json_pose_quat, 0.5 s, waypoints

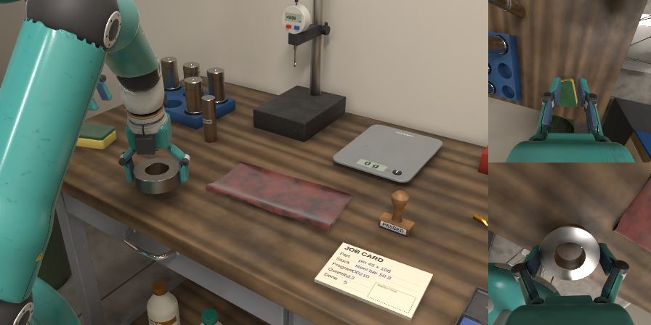R 470 -39 946, 14 10 -98, 57 -82 0, 89. L 522 185 1039, 22 -17 -96, -97 -10 -21, 30. Camera -81 -692 1437, 68 55 -49, 61 -79 -3
{"right": {"position": [0.470, -0.039, 0.946], "rotation": [0.028, -0.950, -0.298, -0.085], "gripper": 0.089}, "left": {"position": [0.522, 0.185, 1.039], "rotation": [0.014, -0.728, 0.671, -0.140], "gripper": 0.030}}

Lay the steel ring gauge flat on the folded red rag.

{"right": {"position": [0.581, -0.179, 0.951], "rotation": [0.027, -0.950, -0.298, -0.085], "gripper": 0.080}}
